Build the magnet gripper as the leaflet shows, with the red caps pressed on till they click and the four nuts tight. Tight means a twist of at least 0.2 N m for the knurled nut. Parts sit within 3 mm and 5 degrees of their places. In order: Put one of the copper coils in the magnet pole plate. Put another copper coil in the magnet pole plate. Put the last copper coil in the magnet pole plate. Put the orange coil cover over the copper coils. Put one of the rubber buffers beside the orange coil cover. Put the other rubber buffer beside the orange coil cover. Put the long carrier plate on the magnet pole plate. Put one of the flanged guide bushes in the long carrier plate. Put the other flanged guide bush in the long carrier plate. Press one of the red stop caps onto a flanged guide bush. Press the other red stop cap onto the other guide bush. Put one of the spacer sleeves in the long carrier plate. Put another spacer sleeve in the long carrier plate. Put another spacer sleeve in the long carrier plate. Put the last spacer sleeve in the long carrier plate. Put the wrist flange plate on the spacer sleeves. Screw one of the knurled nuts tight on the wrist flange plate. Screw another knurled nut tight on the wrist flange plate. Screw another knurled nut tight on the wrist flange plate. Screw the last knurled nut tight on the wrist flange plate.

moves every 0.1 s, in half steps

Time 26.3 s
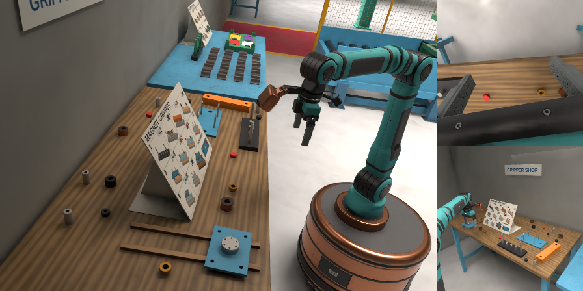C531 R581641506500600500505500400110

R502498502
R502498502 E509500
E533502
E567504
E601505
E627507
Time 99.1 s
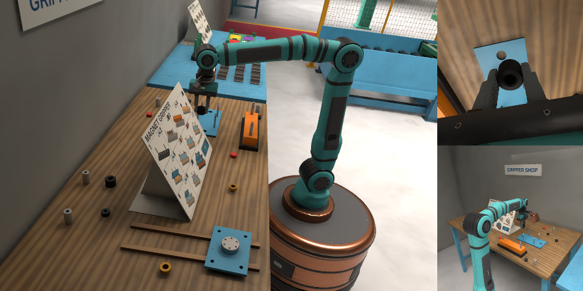C531 R499663579500600501400500508032

R629444463
R629444459
R627442457
R629442455
R627442453
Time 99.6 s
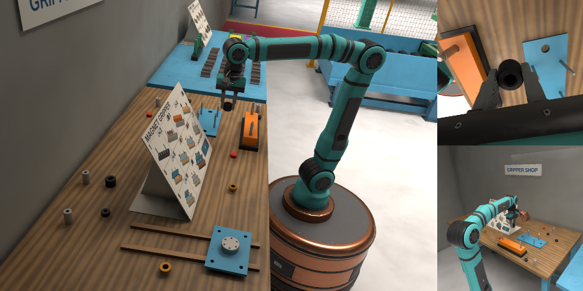C531 R525652570500600501400500508032

R629444453
R619448456
R607454461
R584470471
R555494481
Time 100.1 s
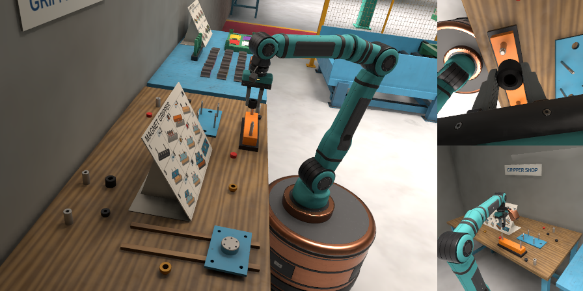C531 R546644562500600501400500508032

R527510490
hold
hold
hold
hold
R502522500
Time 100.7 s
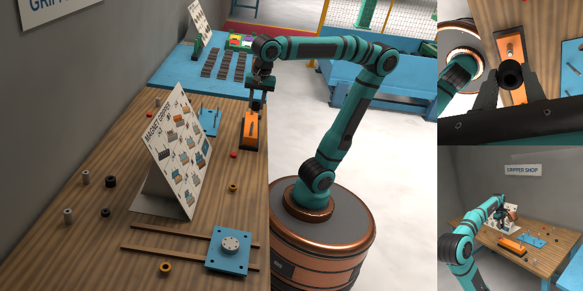C531 R548645562500600500400500508032

R502544498
R504564498
R502568498
R502558500
R502546500
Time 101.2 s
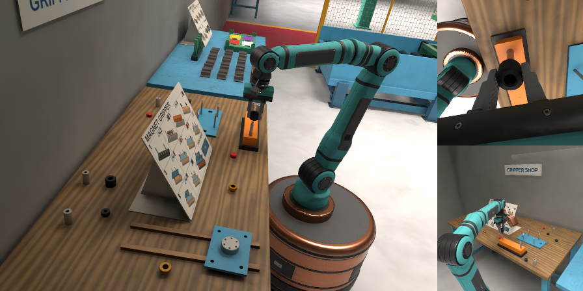C531 R548657561500600500400500508032

R502534500
R502534500
R502544500
R502558500
R502564502
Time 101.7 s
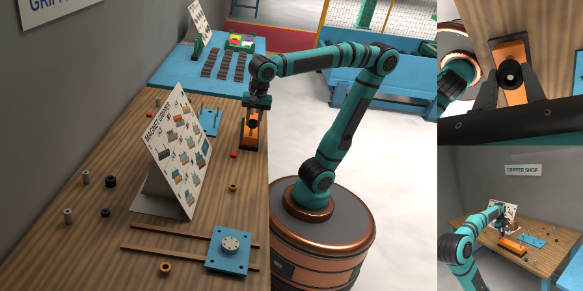C531 R548666561500600500400500508032

R502558502
R502538502
hold
R502504500
hold
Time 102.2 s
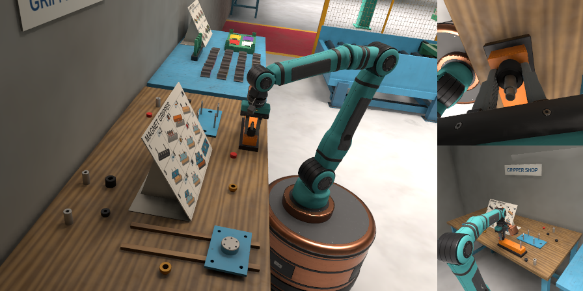C531 R548674561500600500400500508032

hold
R502498500498500500518
hold
hold
R502498502
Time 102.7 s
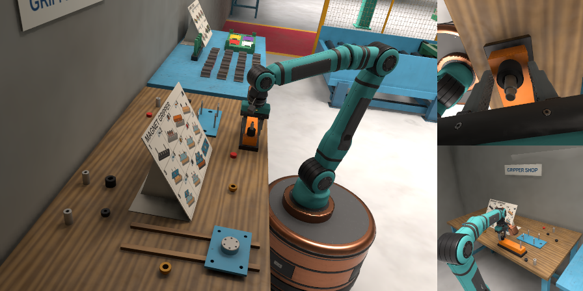C531 R548674561500600500400500508050

R502484502
R502458502
R500422498502496502500
R496390496502488502500
R489378493504476504500
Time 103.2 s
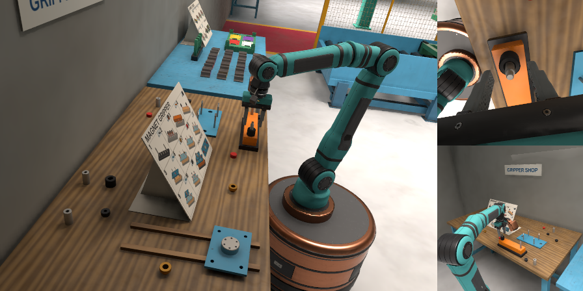C531 R548661561499600500400499505050

R483384489506464504500
R478402485506456506500
R474420481508452508500
R474436482507450509500
R473444481507450509500
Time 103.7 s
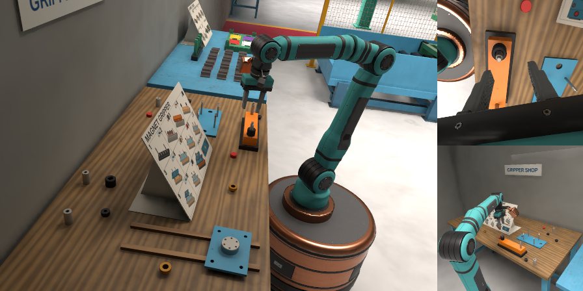C531 R543643558494600505404495473050

R470450481506450510500
R469454480505450510500
R468456479504452512500
R467458477503452512500
R463458476502452513500
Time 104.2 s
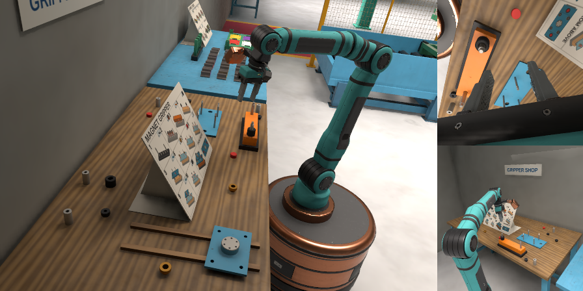C531 R536634553485599504419491442050

R459458475503452514500
R455458473502452514500
R455456470499452516500
R450454468500452517500
R445452465497452518500
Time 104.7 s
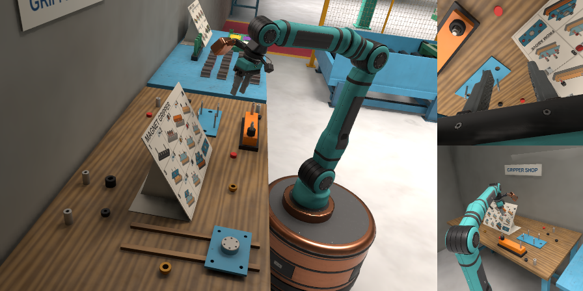C531 R526626547475597498445485418050

R439452463497452520500
R434452458495454519500
R432454456494454519500
R427458453493454518500
R428462451490454519500
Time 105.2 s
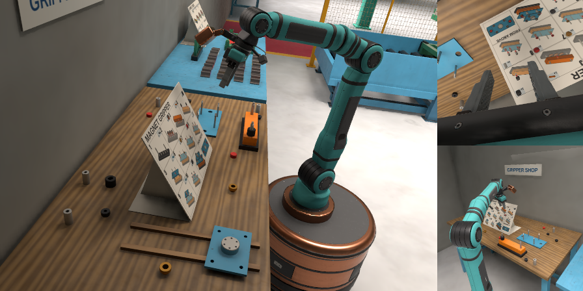C531 R512617538466593485478477405050

R427468451491454519500
R427472451489454518500
R427478450488452516500
R430482449487452515500
R431488450486452514500
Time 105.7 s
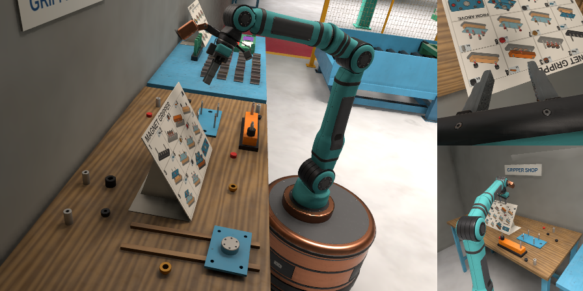C531 R497612528464587467514469406050

R435490451487454513500
R438494452486454512500
R440496453485452511500
R444498454485452508500
R446500453484452506500
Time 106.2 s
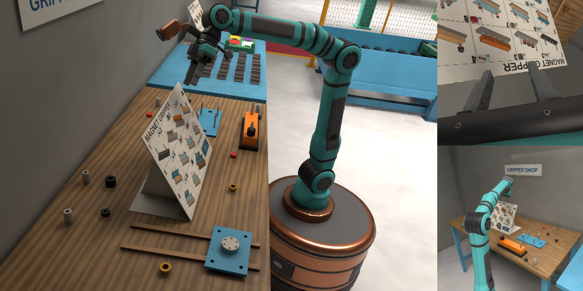C531 R484612518473581448546463419050

R449502455484452505500
R452502459482452506500
R457502461482452504500
R460504463482452503500
R465506465483452503500
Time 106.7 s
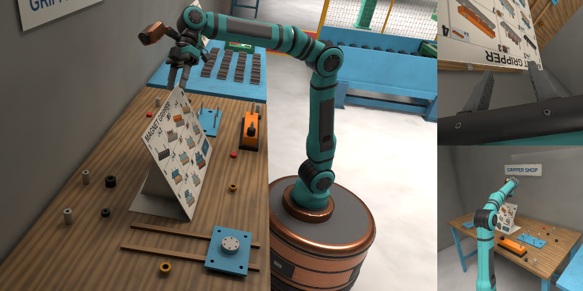C531 R474613509491574433571457444050

R467508465483452502500
R471508467480452500500
R473510467480452498500
R473512469480454497500
R474514468483458496500
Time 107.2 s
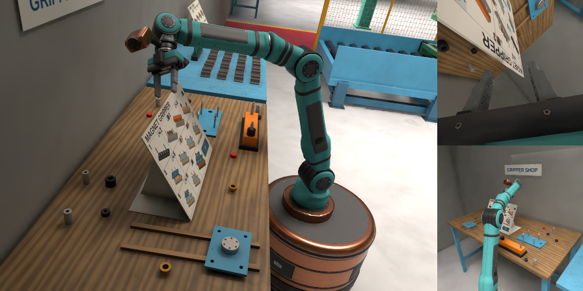C531 R468615502515565425585452476050

R472516467486466496500
R477514473491476496500
hold
hold
hold
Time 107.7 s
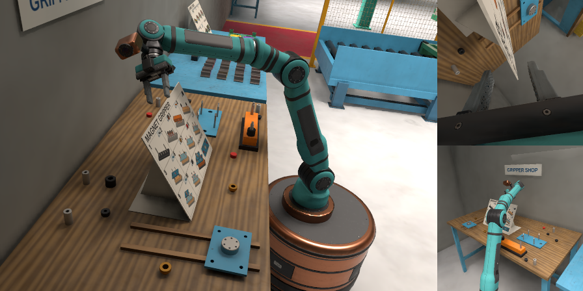C531 R464618497526560425586450490050

hold
hold
hold
R502498502
R502498504
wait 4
R512516503
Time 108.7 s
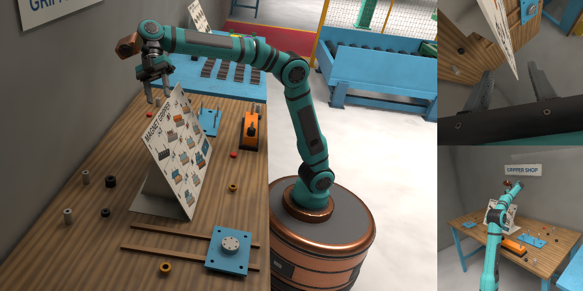C531 R464618497526560425586450490050

R522536501
R532550502
R532550502
R522536501
hold
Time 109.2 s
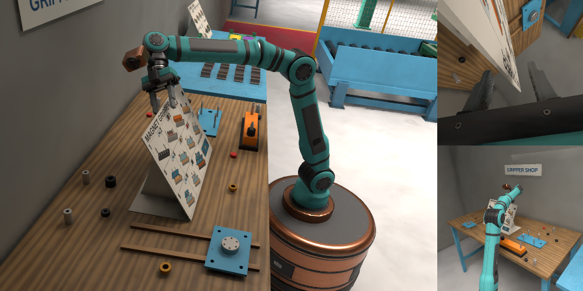C531 R469627497526560425586450490050

R506504501
hold
hold
R502498502500500500460
R502498502500500500460
R502498502500500500460
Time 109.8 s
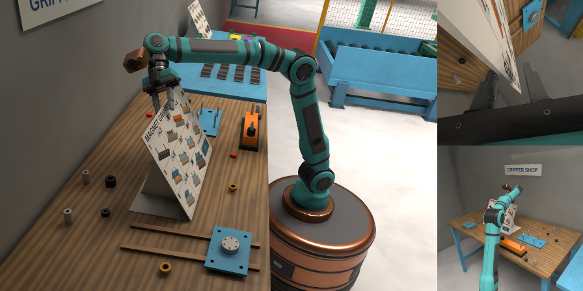C531 R469628497526560425586450490027

R502496504500500500473
hold
hold
R502492502
R502474502
R502454502
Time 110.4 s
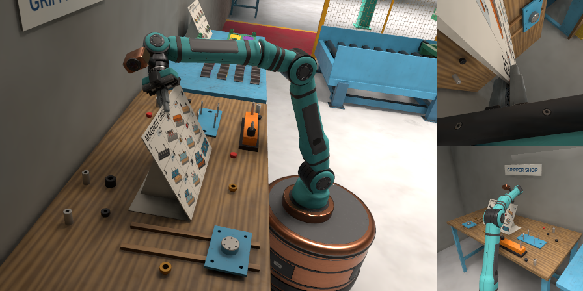C531 R469627497526561425586450490003

R500446504498506500500
R501450506498514500500
R497454510498526500500
R498456514500536500500
R495454517500544500500
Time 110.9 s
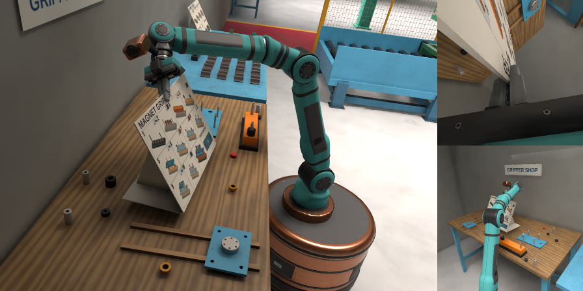C531 R468618498517560422584450480003

R495454522500548500500
R494458527499550498500
R493462531499550498500
R493468537499550498500
R492472539500550500500
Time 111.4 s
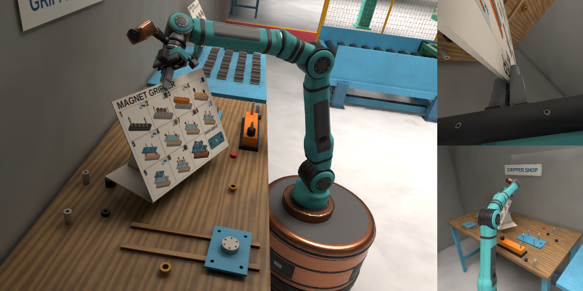C531 R467610503489560421572450452003

R493480543500550500500
R494484545500550500500
R496492547500550500500
R496496547501550499500
R497504547500550497500
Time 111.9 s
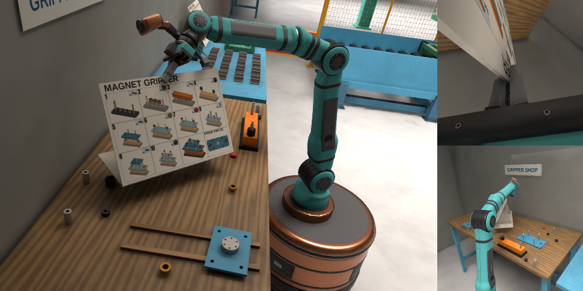C531 R465608511462560430551451430003

R496508546500550497500
R496514545498550499500
R496520543500550500500
R497526538500550500500
R497530537501550498500
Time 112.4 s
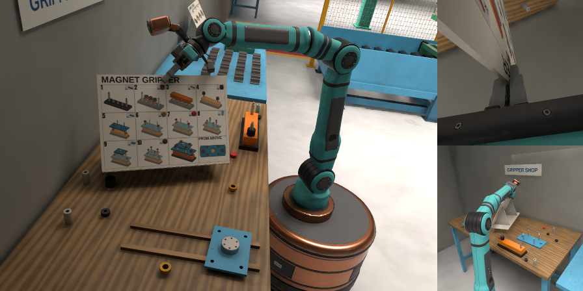C531 R463612520439560448523450416003

R497534532499550498500
R499538528498548498500
R499536524498544500500
R501532518500534500500
R502534512500522498500
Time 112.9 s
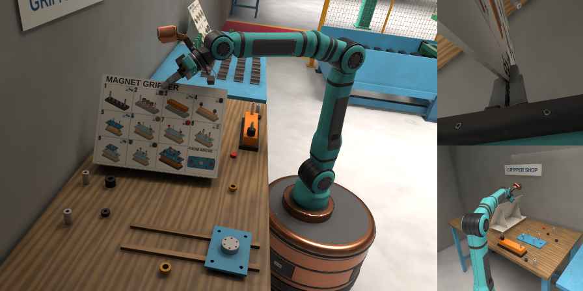C531 R462620525426560470494450413003

R502536506
R502538502498504498500
R502534502
R504522502
hold
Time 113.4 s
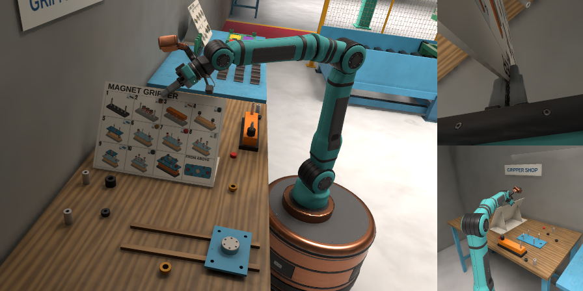C531 R462627526425560474490450414003

hold
hold
hold
R500498502500500500540
R500498502500500500540
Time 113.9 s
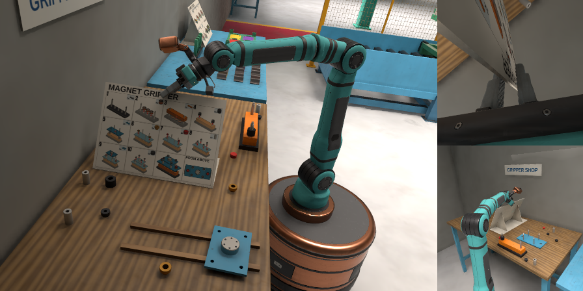C531 R462628526425560474490450414028

R502498502500500500529
hold
hold
hold
R503486508
R502466520
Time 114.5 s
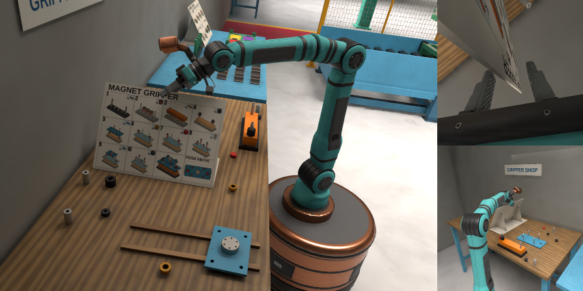C531 R462628526425560474490450414046

R506448530
R506442534
R505448530502494496500
R503456524503488492500
R498462520506478485500
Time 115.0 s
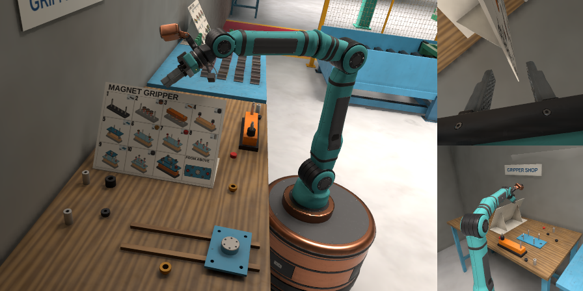C531 R463618532426562472491451413046

R494462519508470481500
R488460519512464479500
R483460517513462477500
R482462516514462478500
R482468514514462478500
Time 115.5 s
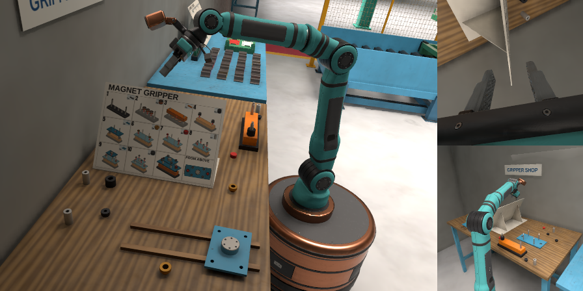C531 R460611535444574463505458409046

R485472513515466481500
R487476511512472485500
R491482509510480489500
hold
hold
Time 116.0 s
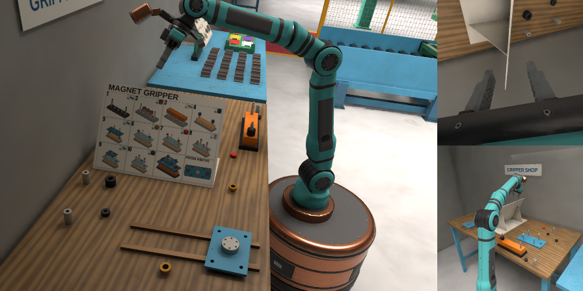C531 R457607537460582460519465408046

hold
hold
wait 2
B501506500
B504516500
B507529500
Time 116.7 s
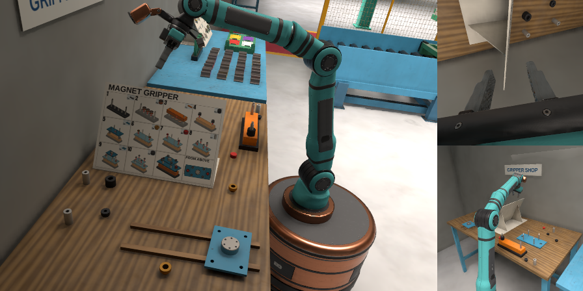C531 R457606535460582460519465408046

B510540500
B512550499
B515557499
B516563499
B517566500
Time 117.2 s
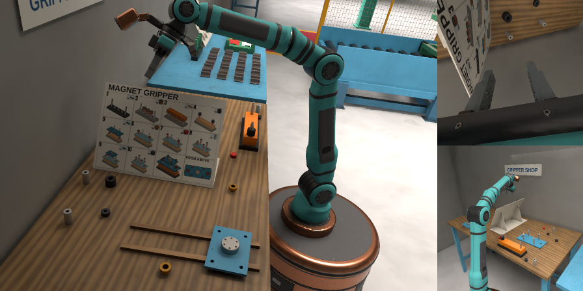C531 R451607509460583460519465408046

B516568500
B516567500
B515563500
B514557500
B512549500
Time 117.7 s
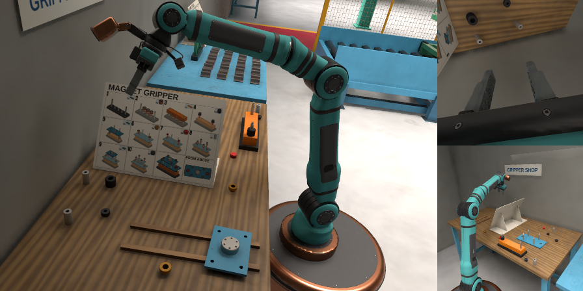C531 R445607476460583460519465408046

B510540499
B507528500
B504516500
hold
hold
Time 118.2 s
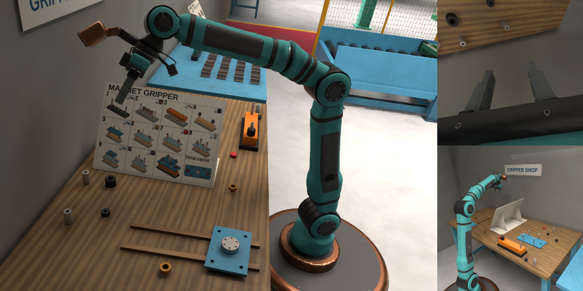C531 R443607463460583460519465408046

hold
hold
R502508502505496495506
R502520509510492490500
R502546513518484483500
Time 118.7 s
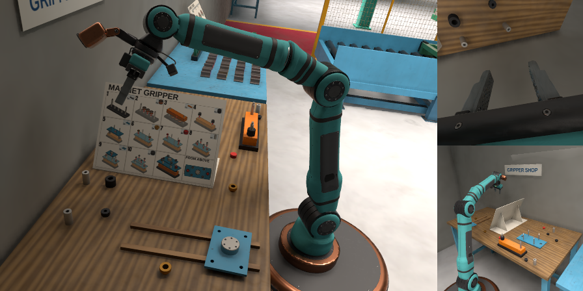C531 R443608464462584461519466408052

R503570517523476480500
R500592520525466481500
R498604524525462481500
R497610526523458484500
R495614526524458485500
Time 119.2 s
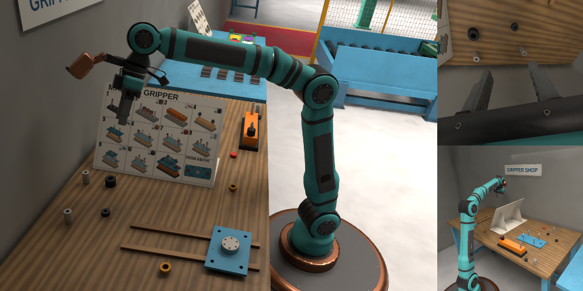C531 R442626467481594470536478409052

R494612526524456488500
R493612525525456489500
R487610525525456491500
R480608525526456492500
R470610525525456496500
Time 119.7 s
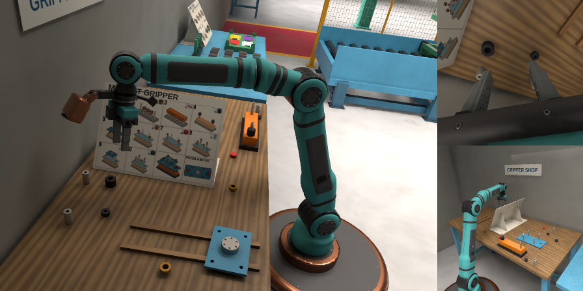C531 R440649472496599484562490422052

R462610526525458497500
R457604524524462497500
R457594520521466499500
R468576515516476500500
R482558509
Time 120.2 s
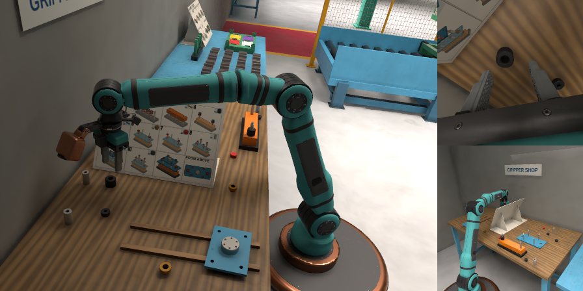C531 R431671477500600499580499440052

R492534506
hold
R501502502
hold
hold
R500518503
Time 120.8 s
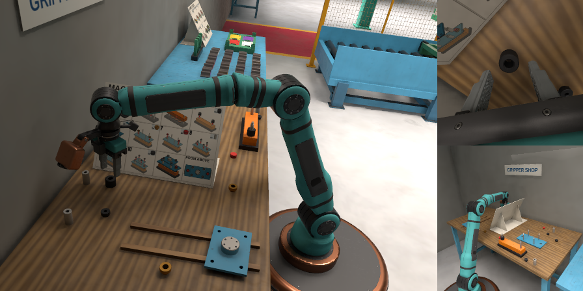C531 R430675477500600501581500442052

R498538504
R498556504
R500556503
R501546502
R503534500
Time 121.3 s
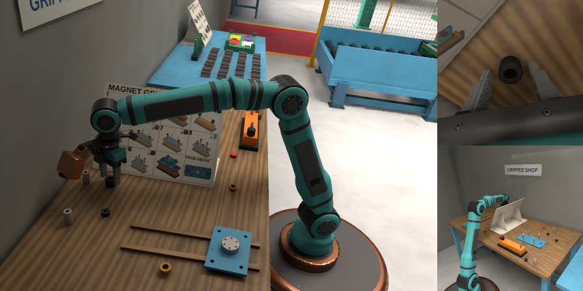C531 R430685477500600501581500442052

hold
R503508500
R501500502
hold
hold
R501496502500498500460
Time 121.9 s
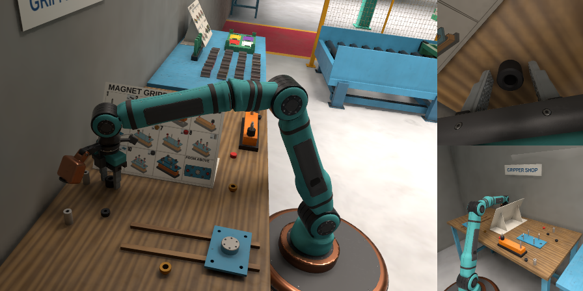C531 R430688477500600501581500442052

R501496502500498500460
R501496502500500500460
R503498500500500500468
hold
hold
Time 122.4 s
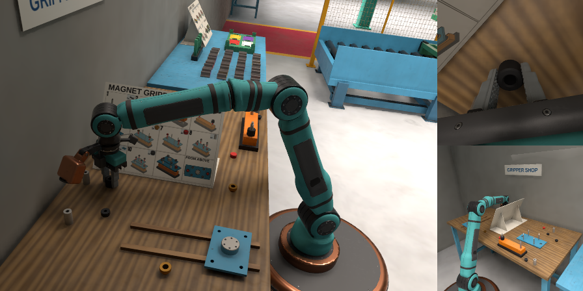C531 R430688477500600501582500442032

R504488502
R505474504
R514452510
R531432520
R549412531
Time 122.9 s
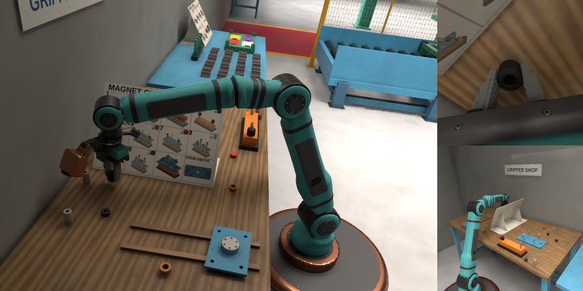C531 R432680479500600501582500442032

R566394542
R572386547
R577382551
R580382554
R582382554
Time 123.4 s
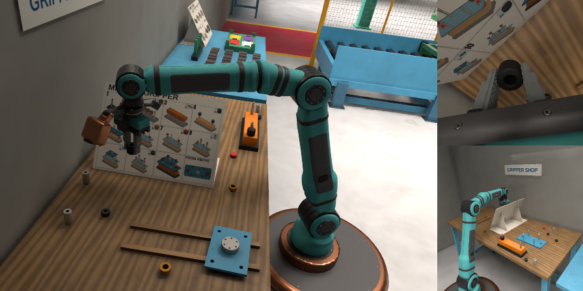C531 R447658489500600500582501442032

R584384556
R584386561
R584390563
R586392567
R590396569
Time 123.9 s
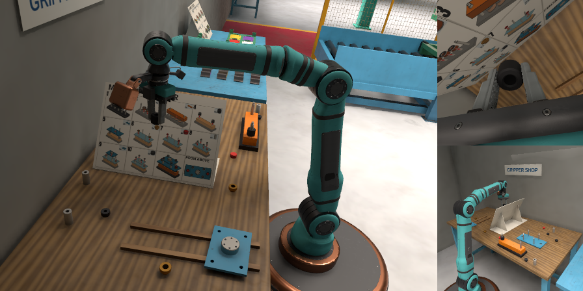C531 R464635501500600500582501442032

R591402573
R593410579
R593418586
R596432594
R596444601
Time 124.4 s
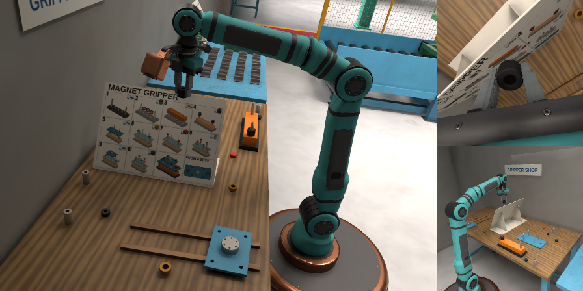C531 R483618518500600500582500442032

R598460607
R597474613
R595492617
R591508619
R588520621
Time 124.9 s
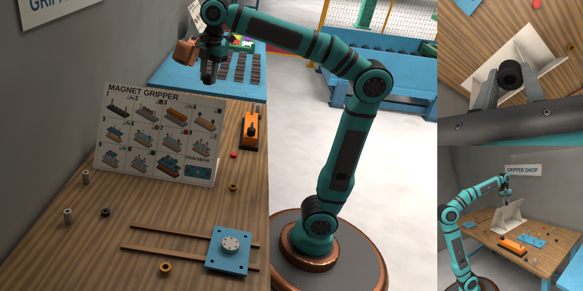C531 R502615541500600500582500442032

R585530621
R584536619
R586540618
R586542618
R587544617
